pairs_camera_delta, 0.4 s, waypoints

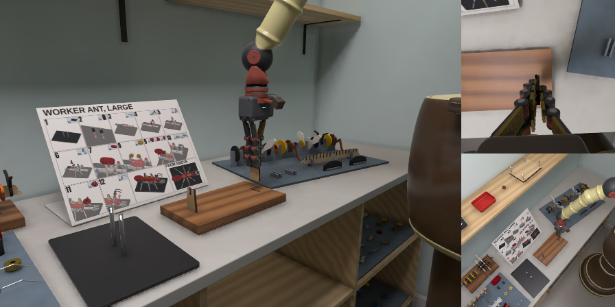R 69 20 933, 0 97 22, 74 -15 65, 5. Base. Camera 338, 0 -97 -23

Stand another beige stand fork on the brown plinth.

position x=-2 y=+13 z=-3 rotation rx=-0.2 ry=+0.0 rz=+0.3 grip=-5 | base forward=+0 left=+0 turn_left=+0.0
